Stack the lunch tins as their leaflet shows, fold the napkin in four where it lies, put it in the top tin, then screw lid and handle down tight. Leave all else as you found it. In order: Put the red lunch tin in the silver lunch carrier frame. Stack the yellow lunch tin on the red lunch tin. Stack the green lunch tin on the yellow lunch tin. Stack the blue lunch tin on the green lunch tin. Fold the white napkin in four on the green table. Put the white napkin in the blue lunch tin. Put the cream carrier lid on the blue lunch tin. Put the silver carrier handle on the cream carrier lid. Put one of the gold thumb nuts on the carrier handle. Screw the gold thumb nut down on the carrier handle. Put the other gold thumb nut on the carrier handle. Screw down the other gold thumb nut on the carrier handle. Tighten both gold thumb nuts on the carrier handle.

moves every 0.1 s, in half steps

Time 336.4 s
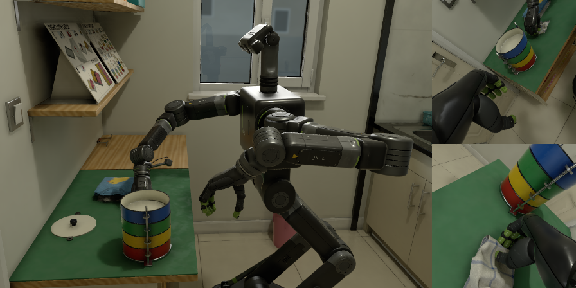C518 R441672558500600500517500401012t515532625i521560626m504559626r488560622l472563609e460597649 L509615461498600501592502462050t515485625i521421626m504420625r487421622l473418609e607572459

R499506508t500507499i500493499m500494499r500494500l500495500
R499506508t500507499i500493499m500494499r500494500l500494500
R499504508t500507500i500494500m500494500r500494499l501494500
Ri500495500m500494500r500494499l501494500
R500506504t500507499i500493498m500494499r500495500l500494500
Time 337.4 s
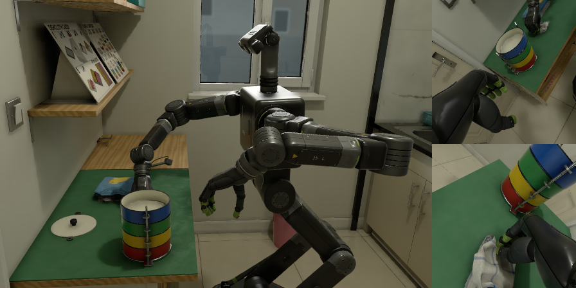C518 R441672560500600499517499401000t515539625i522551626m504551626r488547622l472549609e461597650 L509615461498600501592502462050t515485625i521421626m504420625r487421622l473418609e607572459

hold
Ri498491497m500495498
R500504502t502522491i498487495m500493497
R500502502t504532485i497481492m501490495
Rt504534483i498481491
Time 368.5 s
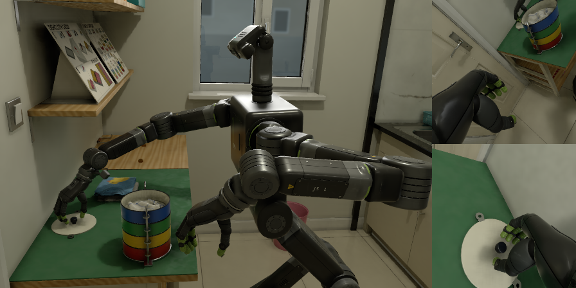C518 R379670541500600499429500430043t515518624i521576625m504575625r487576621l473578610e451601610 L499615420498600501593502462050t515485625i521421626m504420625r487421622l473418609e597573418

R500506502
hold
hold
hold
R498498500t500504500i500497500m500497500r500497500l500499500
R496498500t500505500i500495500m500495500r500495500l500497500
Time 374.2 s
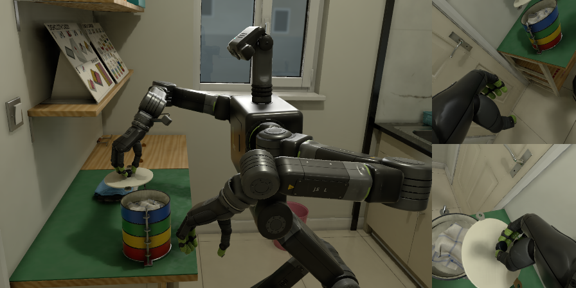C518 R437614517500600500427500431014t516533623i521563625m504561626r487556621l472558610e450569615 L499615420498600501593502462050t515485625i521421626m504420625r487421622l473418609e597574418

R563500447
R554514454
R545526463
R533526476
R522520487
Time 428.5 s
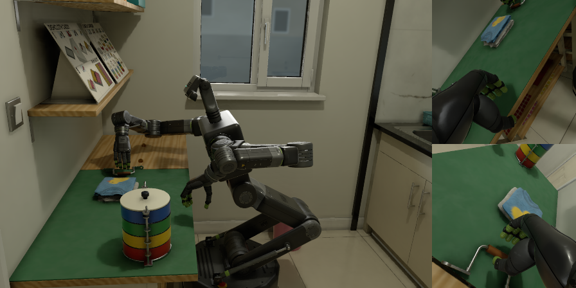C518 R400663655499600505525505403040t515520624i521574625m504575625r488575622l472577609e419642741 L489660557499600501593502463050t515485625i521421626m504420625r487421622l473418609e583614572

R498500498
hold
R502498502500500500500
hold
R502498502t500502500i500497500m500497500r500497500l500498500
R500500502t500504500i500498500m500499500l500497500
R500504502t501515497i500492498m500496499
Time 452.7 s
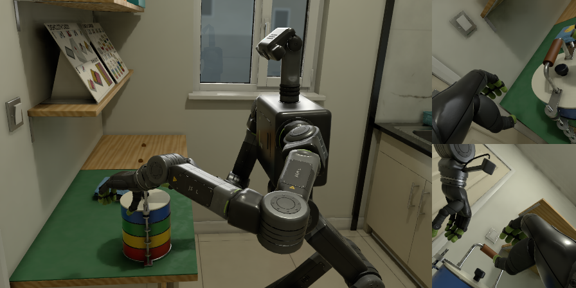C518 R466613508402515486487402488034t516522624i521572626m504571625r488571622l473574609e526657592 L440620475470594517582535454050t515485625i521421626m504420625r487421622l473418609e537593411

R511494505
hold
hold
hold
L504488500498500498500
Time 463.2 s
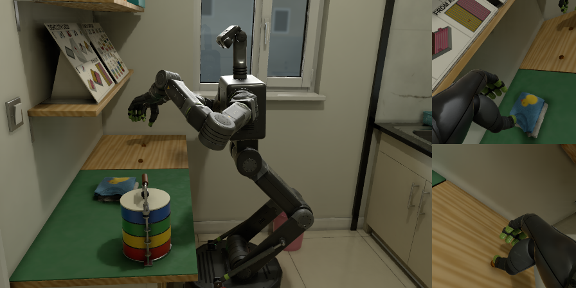C518 R410633748484599498401484498034t516522624i521572626m504571625r488572622l473574609e504622785 L432595604484598510582519446050t515485625i521421626m504420625r487421622l473418609e504582529

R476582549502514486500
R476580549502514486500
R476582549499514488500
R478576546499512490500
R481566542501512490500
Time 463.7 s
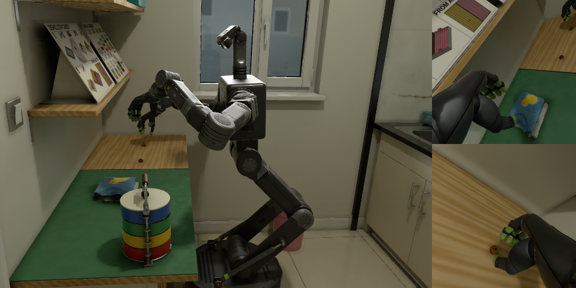C518 R405655761496600499401496510034t516522624i521572626m504571625r488572622l473574609e503626782 L432595604484598510582519446050t515485625i521421626m504420625r487421622l473418609e504582529

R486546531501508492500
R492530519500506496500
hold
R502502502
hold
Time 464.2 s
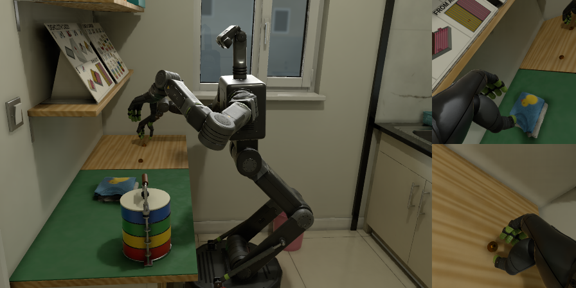C518 R403663766500600500401500515034t516522624i521572626m504571625r488572622l473574609e502628781 L432595604484598510582518446050t515485625i521421626m504420625r487421622l473418609e504582529

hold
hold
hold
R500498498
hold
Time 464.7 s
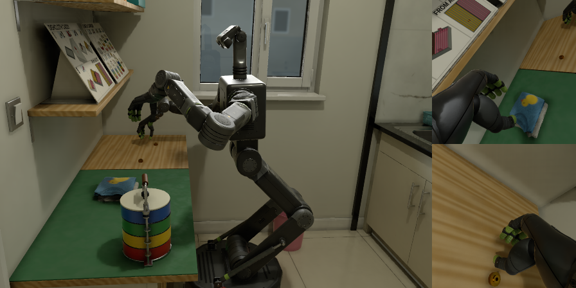C518 R403663766500600500401500515034t516522624i521572626m504571625r488572622l473574609e502628781 L432595604484598510582518446050t515485625i521421626m504420625r487421622l473418609e504582529

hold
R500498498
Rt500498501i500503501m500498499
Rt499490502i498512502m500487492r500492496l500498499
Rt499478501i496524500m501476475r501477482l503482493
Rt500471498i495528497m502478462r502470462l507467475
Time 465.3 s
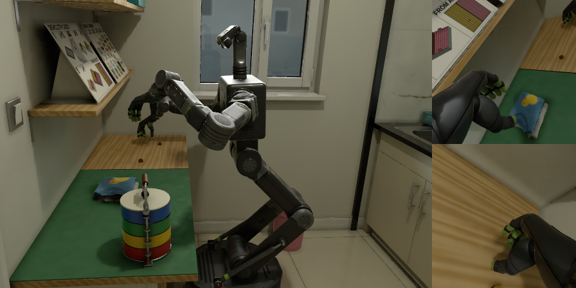C518 R403662766500600500401500515049t515507626i518590627m505551607r489554609l475561605e502628781 L432595604484598510582518446050t515485625i521421626m504420625r487421622l473418609e504582529

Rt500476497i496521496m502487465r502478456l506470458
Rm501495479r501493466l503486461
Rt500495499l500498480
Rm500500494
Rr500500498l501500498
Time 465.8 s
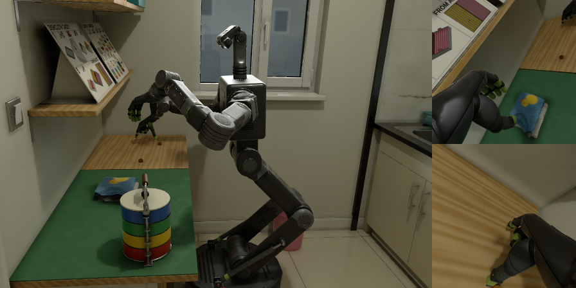C518 R403662766500600500401500515072t515488623i515606624m506543576r490540568l479538563e502628781 L432595604484598510582518446050t515485625i521421626m504420625r487421622l473418609e504582529

hold
Rr500500499
Rl500500499
hold
Rl500500499
hold
Rl500501499
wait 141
R506498503500496500500t500502501i499491502
R513496506500492500500t500508501i499486502
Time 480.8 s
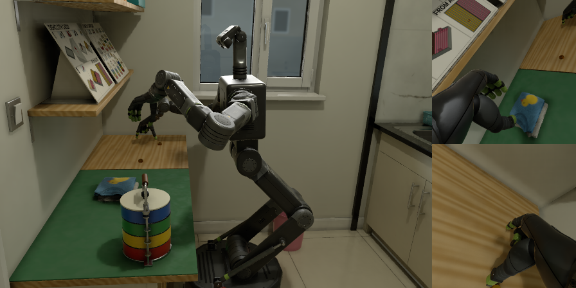C518 R404663766500600500401500513068t515489623i515600625m506544575r490540566l479539560e502627781 L432595604484598510582518446050t515485625i521421626m504420625r487421622l473418609e504582529

R523498511500484500500t500512501i500484501
R531500514500478500500t500513501i500488500
R538502519500474500500i500489500
R544502523500470500500i500488500
R546506522500470500500t500503498i500489500
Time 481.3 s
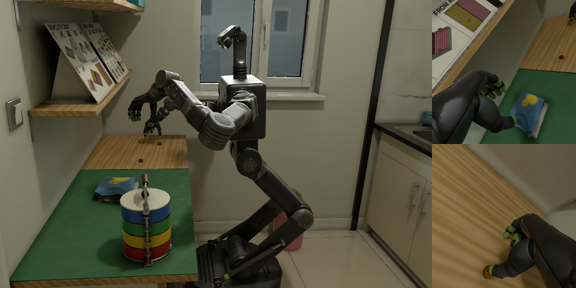C518 R413663771500600500400500492043t515504625i515579625m506544575r490540566l479539560e512622787 L432595604484598510582519446050t515485625i521421626m504420625r487421622l473418609e504582529

R544510519500472500500t500508499i500495500
R540512517500476500500t500510500i500497500
R533512514500482500500t500511500
R523512509t500502500i500496499m500500499
R516510504500496498500t500507499i501489498m500500498r500501498l500500498
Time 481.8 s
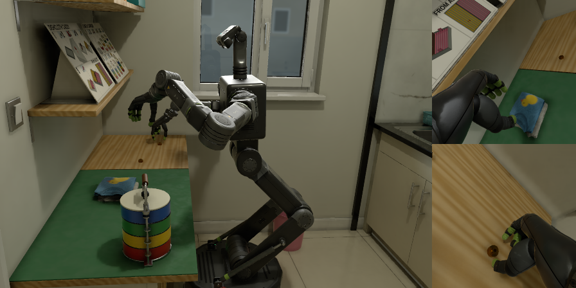C518 R421666775499600500403499476028t515515624i515573625m506543574r490540566l479539560e521619789 L432595604484598510582519446050t515485625i521421626m504420625r487421622l473418609e504582529

Rt500503500i500501500m500501500r500501500l501500500
Rt500504500i500499500m500500501
Ri500506501r500500501l500500501
hold
R500500500
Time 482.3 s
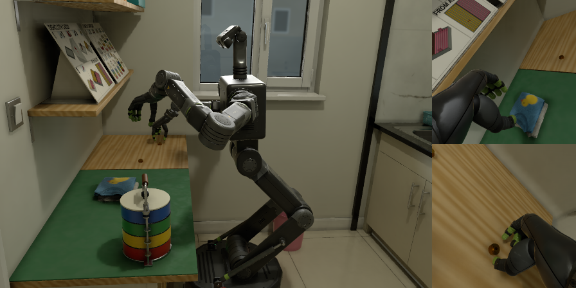C518 R422667775500600500403500475025t515519624i515575625m506543574r490541566l478539560e521619789 L432595604484598510582519446050t515485625i521421626m504420625r487421622l473418609e504582529

hold
hold
R502504498
R504508498
R504510498500502502500
R502512498
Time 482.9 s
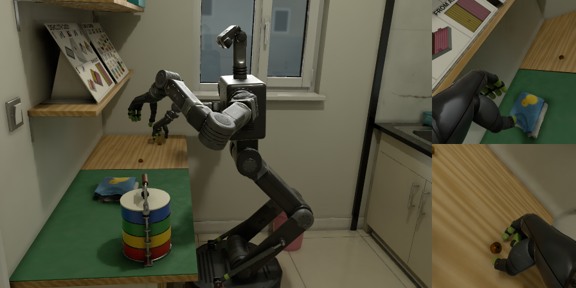C518 R422669775499600500403499476025t515519624i515575625m506543574r490541566l478539560e522620788 L432595604484598510582519446050t515485625i521421626m504420625r487421622l473418609e504582529

R500512496
R498512496
R498508498
R500506498
R500502498
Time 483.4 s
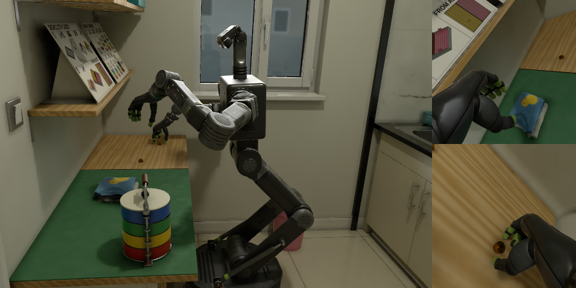C518 R422672774499600500403499476025t515519624i515575625m506543574r490541566l478539560e523621787 L432595604484598510582519446050t515485625i521421626m504420625r487421622l473418609e504582529

hold
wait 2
R498500498
R496500498
hold
R498500500
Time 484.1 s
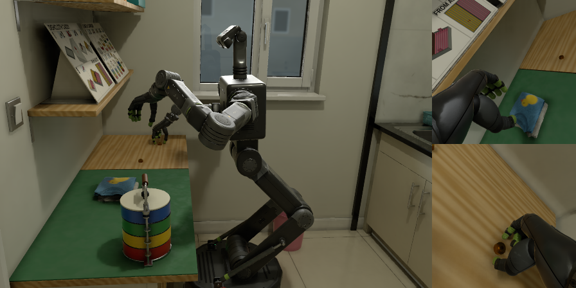C518 R422672774499600500403499476025t515519624i515575625m506543574r490541566l478539560e522621787 L432595604484598510582519446050t515485625i521421626m504420625r487421622l473418609e504582529

R500502500
R500502500
R500502500
hold
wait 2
Rt500505500i500495500
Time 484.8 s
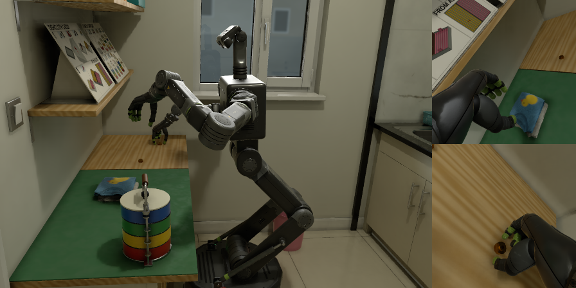C518 R422673774499600500403499476025t515519624i515575625m506543574r490541566l478539560e522621787 L432595604484598510582519446050t515485625i521421626m504420625r487421622l473418609e504582529

hold
R500500498t500505500i500495500
Rt500504500i500495500
Rt500504500i500495500
R500500500t500504500i500495500
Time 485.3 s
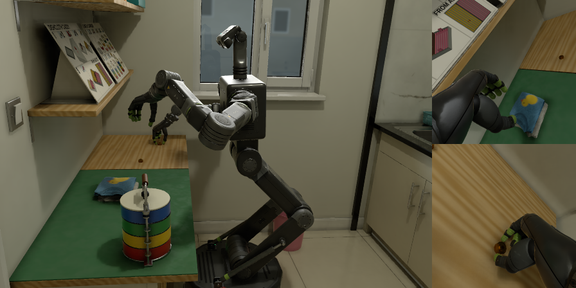C518 R422673774499600500403499476015t515526624i516568626m506543574r490541566l478539560e522622787 L432595604484598510582519446050t515485625i521421626m504420625r487421622l473418609e504582529

Rt500504500i500495500
Rt500504500i500494500
Rt500499500i500494500
Rt500503499i500495498m500500499
Rt500509498i501491497m500500497r500500497l501500498
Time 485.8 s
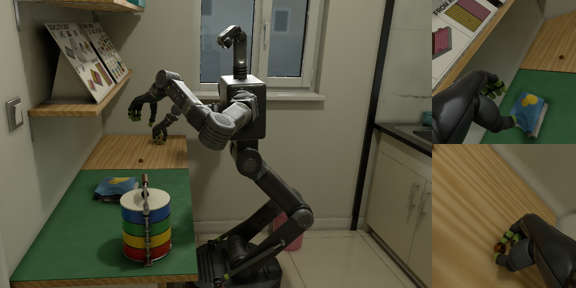C518 R422673774499600500403499476012t515527625i515563626m506543574r490541566l478539560e522622787 L432595604484598510582519446050t515485625i521421626m504420625r487421622l473418609e504582529

Rt501512497i501491497
Rm500500497r500500497l501500497
Rt501512497i502491497m500500497r500500497
Rt501511497m500500497r500500497l501500497
Rm500500497r500500497
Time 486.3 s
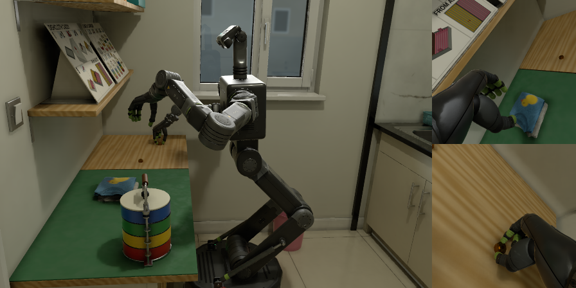C518 R422673774499600500403499476010t515529624i516563625m506544569r490540562l479539556e522622787 L432595604484598510582519446050t515485625i521421626m504420625r487421622l473418609e504582529

hold
Rm500500497r500501497l500500498
R498496498
R498494496m500500497r500501497l500501498
R498488498
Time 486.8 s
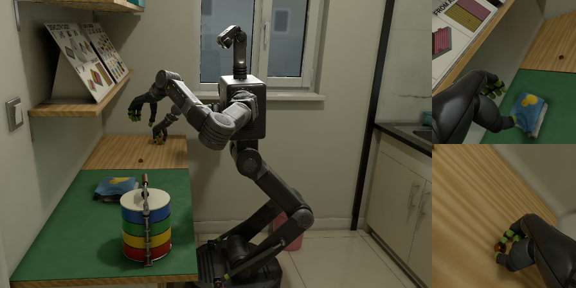C518 R422672774499600500403499476010t515529624i516563625m507544565r490541557l479540553e522621787 L432595604484598510582518446050t515485625i521421626m504420625r487421622l473418609e504582529

R500482500m500501498r499501498l500501499
R500478500
R500478498
R498478500m500501499r500501499l500501499
R498478500
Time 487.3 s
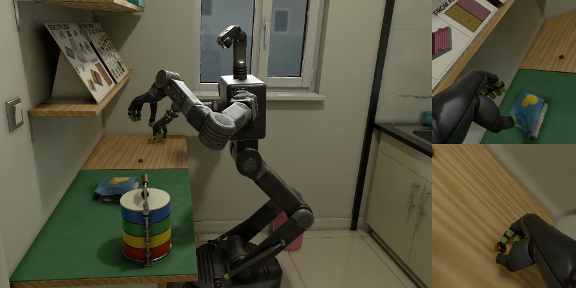C518 R422668774499600500403499476010t515529624i516563625m507545563r490542556l478541552e522620788 L432595604484598510582519446050t515485625i521421626m504420625r487421622l473418609e504582529

R499478494
R499480490
R499486492
hold
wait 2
Lt500501500i500499500m500501500
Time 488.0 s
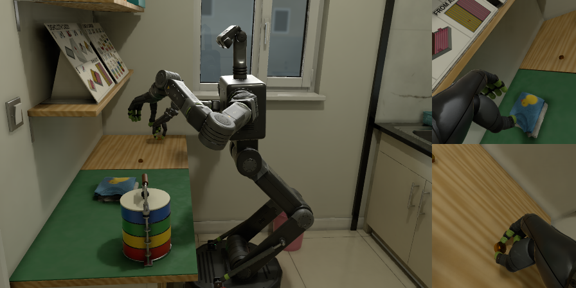C518 R422664773499600500403499476011t515529624i516563625m507546563r490543556l478542551e522618789 L432595604484598510582518446050t515485625i521421626m504420625r487421622l473418609e504582529

Lt500507501i499492501m500511495r500506498l500502500
Lt500516501i497483501m501529479r501523488l502517498
Lt500522499i495479499m502533460r502535468l506537483
Lt500519498i495483497m502520462r502531455l506540461
Li497491497m501508476r501514460l503523459
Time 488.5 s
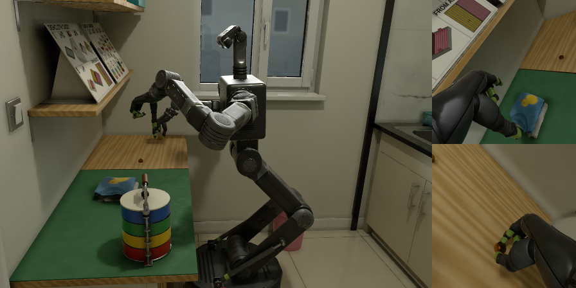C518 R422664773499600500403499476011t515529624i516563625m507546563r490543556l478542551e522618789 L432595604484598510582519446069t515510624i516396624m506455583r489460581l478461580e504582529

Lm500501489r501503478l501505471
Lm500501494l500500490
Lt500501500m500500496l501500498
Lr500500499l501500498
hold
R500498498498500500500 Lt500497501i500503501l500499497
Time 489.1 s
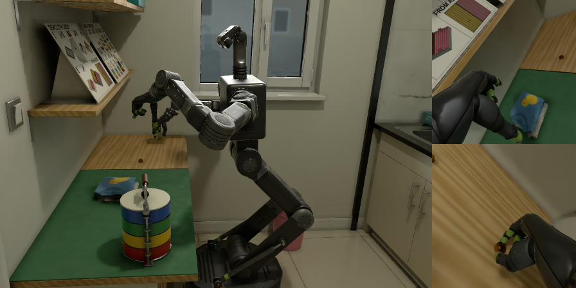C518 R422664773499600500403499476011t515529624i516563625m507546563r490543556l478542551e522618789 L432595604484598510582519446070t515512623i515397625m506457575r490460567l479462561e504582529

R499494494496500498500 L500500502502502500500t500492502i500509501
R498488486490498497500 L499500508502502502500t500489501i500512500
R495480473484498496500 L500500516503504504500t500488500i500510499
R494474463477498493500 L501502524507506507500t500490499i500509499
R491468455473498493500 L503502529509508507500t500489500i500512500
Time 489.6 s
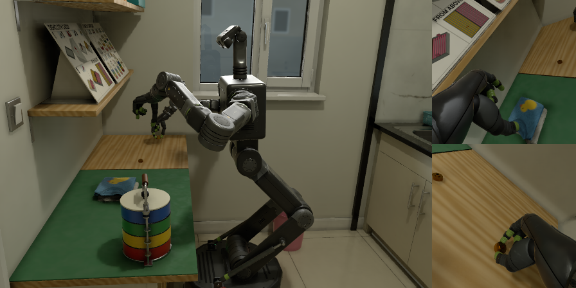C518 R421660766503599486403500475011t515529624i516563625m507546563r490543556l478542551e519618789 L432595609481597514579523444046t515496624i515414625m506457575r490460567l479461560e503583529

R490466450469498492500 L502502532509510509500t500487500i500512500
R488464448467498490500 L502502532509510509500t500487500i500506500
R488462446467498490500 L502502532509510509500t500501500i500501500
R488464448469498490500 L500500530509510509500t500495499i500508499m500500499r500500498l500500499
R490468446469498490500 L500502530509510509500t500499500i500502500m501500500r500500499l501500500
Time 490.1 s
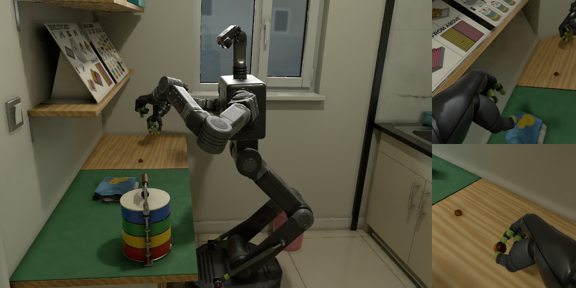C518 R418651752512591460404500473011t515529624i516564625m507546563r490543556l478542551e512619788 L433595618475594523572534439028t515485624i515426625m506457574r490460566l479461559e502586530

R490472446467498492500 L500502530509508507500t500496500l500500501
R492472447467498492500 L500504532509508507500t501493500i501506500m500500499l501500500
R494472447467498490500 L502502532509510509500t501484497i502516497m500500497r500500498l500500498
R498472447469498490500 L502502532509510509500t500497500i500502500m499500500r500499500l500500499
R498472449469500490500 L500504532509508509500t500505501i499492501r500500501l500500501
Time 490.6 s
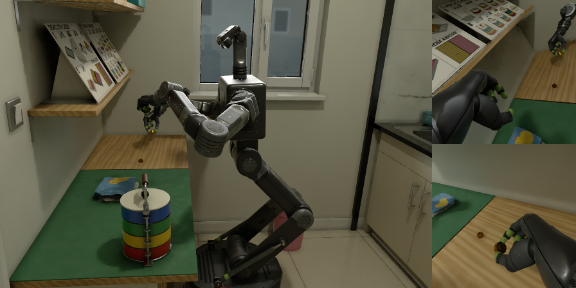C518 R417645739519576438404501472011t515529624i516563625m507546563r490543556l478542551e506624784 L433596626471590532565543437012t516473623i517436624m506457572r490460565l479461558e500589531

R498472449469500490500 L500504530509508507500t499509502m500500502
R500478448467498490500 L501504528509510507500r500500501
R501484446467498490500 L500502530509510509500
R502484448467498490500 L498504532509508509500
R502480450469498488500 L500504532509508509500
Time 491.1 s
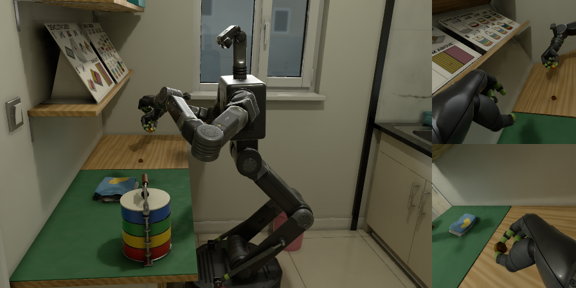C518 R417638725526553419405501470011t515529624i516563625m507546563r490543556l478542551e502631778 L432597634468585541556552436026t515482625i515425625m506457574r490460566l479461560e496593534

R504480450469498488500 L500506530509510507500
R506480446469500490500 L501506528509510507500
R506482446467500490500 L499506526509510507500
R504482446467498490500 L499506524509508509500e493514507
R504484446467498488500 L499508524509508509500
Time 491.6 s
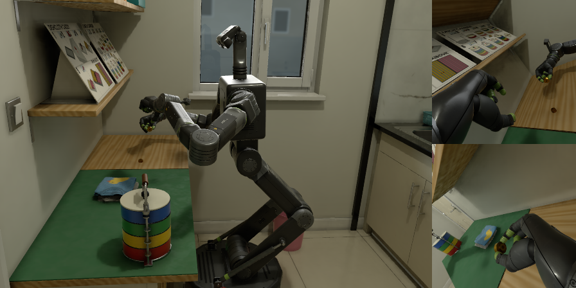C518 R418632709531523408405501468011t515529624i516563625m507546563r490543556l478542551e501639770 L432599643465579551546561436026t515482625i515425625m506457574r490460566l479461560e494598536

R505484444469498488500 L497510524511508507500
R505486444469498488500 L497510524511510507500
R504484446469498490500 L497512522509510507500
R506486446469500490500 L497512522509510507500
R508488447467500490500 L496512520511510505500
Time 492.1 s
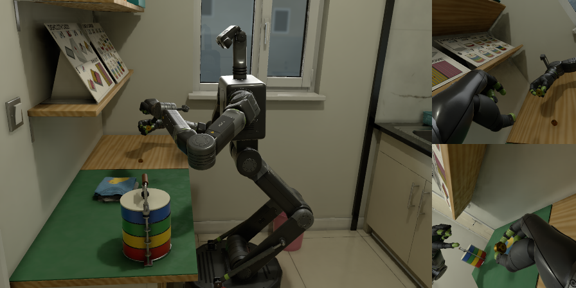C518 R420628695533493406406501467011t515529624i516563625m507546563r490543556l478542551e502647758 L431602649466572561536570438026t515482625i515425625m506457574r490460566l479461560e492603539

R507490444467498488500 L496514518511510505500
R507488444469498488500 L494514515511508505500
R507486442469498488500 L494516515511508507500
R509484445469498490500 L494516515509508505500
R510486447469498490500 L494518515509510505500
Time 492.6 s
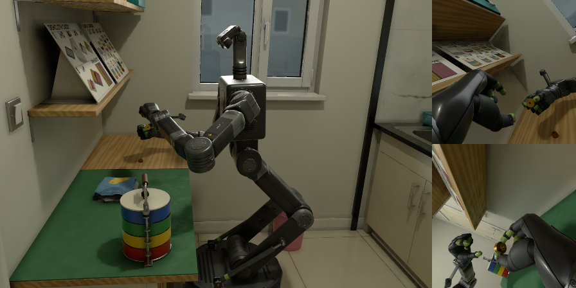C518 R421623681533464413407501464011t515529624i516563625m507546563r490543556l478542551e504655743 L429606654468564570528577443026t515482625i515425625m506457574r490460566l479461560e491606541

R510488449469500488500 L492516515509510505500e498538520
R508490451471500488500 L492516513509508505500
R508488455475500491500e509512459 L494512513509506505500
R506490466481498494500e502506482 L499510510507504505500
R504492480488498497500 L499506506
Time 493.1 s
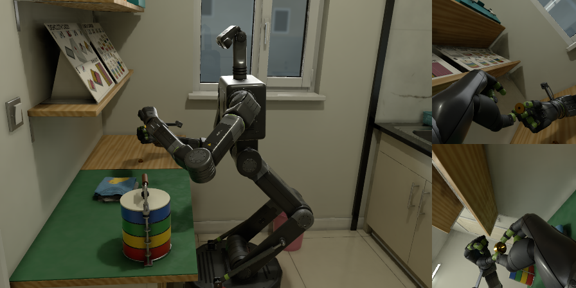C518 R423620670530444423407500463011t515529624i516563625m507546563r490543556l478542551e507659732 L428609657469557576522582447026t515482625i515425625m506457574r490460566l479461560e491618547

R501494492494500499500 L500502504502502502500
R500498498
hold
L502498500
Rt502511498i500490498
hold
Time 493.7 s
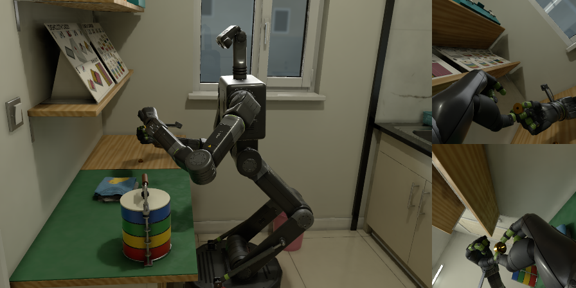C518 R423620670530442424407500464011t516529624i515564625m507546563r490543556l478542551e507659730 L428610657470556577521583448026t515482625i515425625m506457574r490460566l479461560e492620548

hold
R502498502 L502498500
hold
hold
L502500500
Rt500509497 L501504506
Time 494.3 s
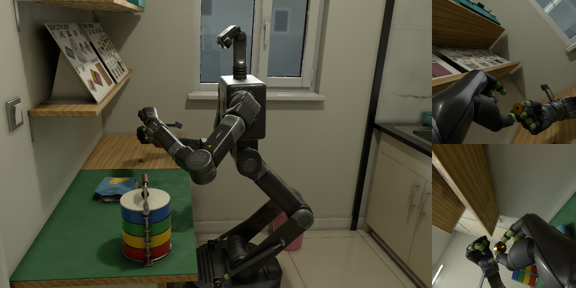C518 R423620670530442424407500464010t517530624i515564626m507545563r490543556l478542551e507659730 L428610657470556577521583448026t515482625i515425625m506457574r490460566l479461560e492620548

L499506512
L494510517
L492514519
L491518521
L491518523
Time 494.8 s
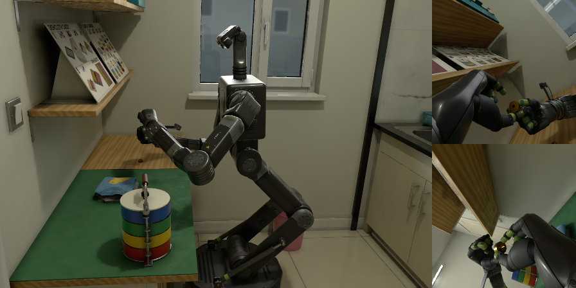C518 R423620670530442424407500464010t516530624i515564626m507545562r490543556l478542551e507659730 L426613661470556577521583448026t515482625i515425625m506457574r490460566l479461560e490623551

L491516523
L491514521e486502512
Rt499509498i502489497 L494510517
L496508514
L499506510
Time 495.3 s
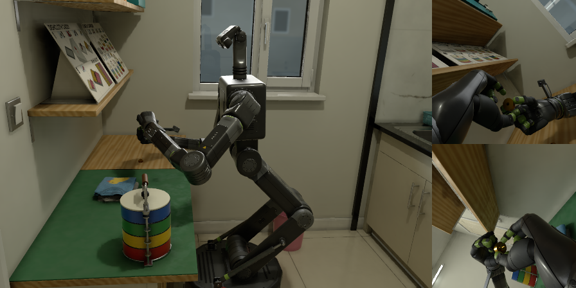C518 R423620670530442424407500464010t515530624i515564626m507545562r490543556l478542551e507659730 L424617666470556577521583448026t515482625i515425625m506457574r490460566l479461560e487624555

L499504506
L500502504
hold
hold
hold
L500498502t500492500i500505500
